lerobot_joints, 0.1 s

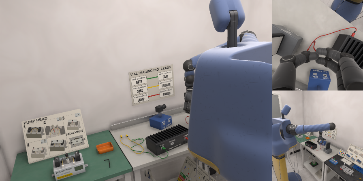R joints 108 57 -122 120 -71 -1 47, 628 -360 161, 1 0 -100, -24 97 0, 0, tips 0 -8 159, 15 5 160, -15 5 160. Torso joints 825. Base. Camera -505 833 860, 81 -52 -29, -56 -82 -11
{"j1.pos": 107.6, "j2.pos": 56.8, "j3.pos": -121.7, "j4.pos": 120.5, "j5.pos": -70.8, "j6.pos": -0.7, "j7.pos": 47.0, "grip.pos": 0, "thumb_x.pos": 0.0, "thumb_y.pos": -8.2, "thumb_z.pos": 159.0, "index_x.pos": 15.2, "index_y.pos": 4.8, "index_z.pos": 160.3, "middle_x.pos": -15.2, "middle_y.pos": 4.6, "middle_z.pos": 160.5, "t1.pos": 825.5, "forward.pos": 0.0, "left.pos": 0.0, "turn_left.pos": 0.0}

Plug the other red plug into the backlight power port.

{"j1.pos": 108.0, "j2.pos": 61.1, "j3.pos": -122.3, "j4.pos": 123.8, "j5.pos": -72.0, "j6.pos": -2.3, "j7.pos": 45.2, "grip.pos": 0, "thumb_x.pos": 0.0, "thumb_y.pos": 0.7, "thumb_z.pos": 153.6, "index_x.pos": 15.2, "index_y.pos": -2.7, "index_z.pos": 155.9, "middle_x.pos": -15.2, "middle_y.pos": -2.8, "middle_z.pos": 156.0, "t1.pos": 825.5, "forward.pos": 0.0, "left.pos": 0.0, "turn_left.pos": 0.0}
